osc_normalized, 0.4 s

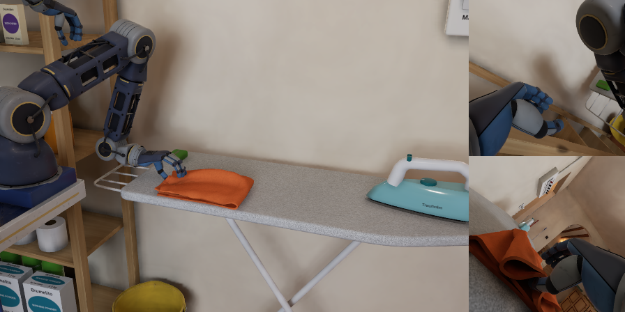R 517 -370 920, 0 -67 -74, 0 -74 67, 37, tips 13 15 105, 18 64 106, 4 64 105, -11 65 102. L 519 -55 1295, 17 -3 -98, -97 18 -18, 31, tips 12 -18 104, 18 -61 105, 3 -61 105, -11 -61 103. Camera -602 -962 1465, 88 32 -36, 35 -94 0

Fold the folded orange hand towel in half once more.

[0.000, 0.035, -0.001, 0.000, 0.000, 0.000, 0.03, 0.000, -0.010, -0.004, 0.000, 0.000, 0.000, 0.000, 0.000, 0.000, 0.000, 0.000, 0.000, 0.000, 0.000, 0.000, 0.000, 0.000, 0.000, 0.24, 0.000, 0.000, 0.000, 0.000, 0.000, 0.000, 0.000, 0.000, 0.000, 0.000, 0.000, 0.000]
